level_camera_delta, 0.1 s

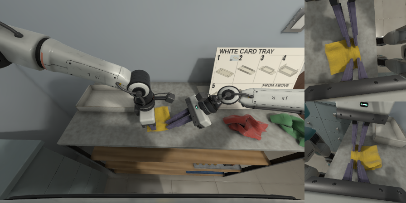R 80 439 245, -70 71 -3, -5 -1 100, 15. L 5 442 240, 16 99 4, 6 3 -100, 15. Base. Head 0 49. Camera 1353, 0 75 66, 100 0 0

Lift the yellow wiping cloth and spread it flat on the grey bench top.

R501504500500500499494 L499504499499500500494 B500500500 E501500
